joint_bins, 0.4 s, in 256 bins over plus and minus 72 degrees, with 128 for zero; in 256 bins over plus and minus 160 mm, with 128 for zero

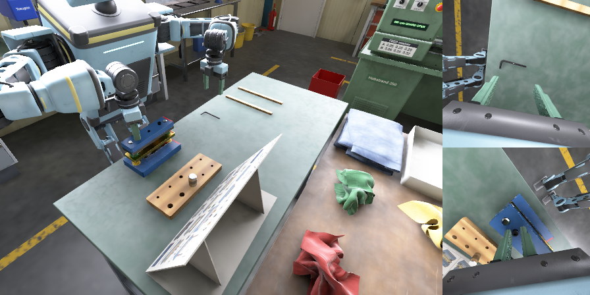R joints 117 45 -94 127 -85 88 -165, 376 -167 145, -1 0 -100, -91 41 1, 19. L joints 107 60 -81 130 93 -96 -18, 373 252 152, 0 0 -100, 100 5 0, 70. Torso joints 456. Base. Camera 975 -494 660, -44 60 -67, 78 62 4

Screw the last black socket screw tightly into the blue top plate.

129 128 127 128 128 127 172 0 128 128 128 128 128 128 128 162 128 128 128 128
